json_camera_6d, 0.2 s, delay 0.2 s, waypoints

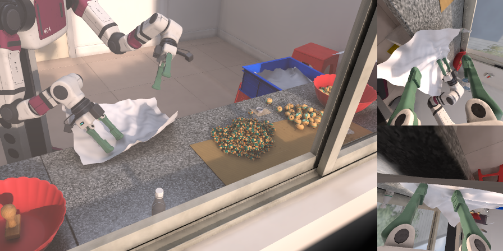R -234 49 1086, 61 74 28, 26 -52 81, 55. L -94 -157 1206, -15 91 -39, 39 -31 -87, 90. Camera 1433, 8 -83 -56
{"right": {"position": [-0.234, 0.049, 1.086], "rotation": [-0.746, 0.423, 0.515, 0.265, -0.522, 0.811], "gripper": 0.055}, "left": {"position": [-0.094, -0.157, 1.206], "rotation": [0.907, 0.279, 0.315, 0.395, -0.306, -0.866], "gripper": 0.090}}

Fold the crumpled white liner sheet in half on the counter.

{"right": {"position": [-0.224, 0.047, 1.093], "rotation": [-0.747, 0.421, 0.514, 0.263, -0.523, 0.810], "gripper": 0.055}, "left": {"position": [-0.093, -0.156, 1.206], "rotation": [0.908, 0.279, 0.313, 0.393, -0.306, -0.867], "gripper": 0.090}}
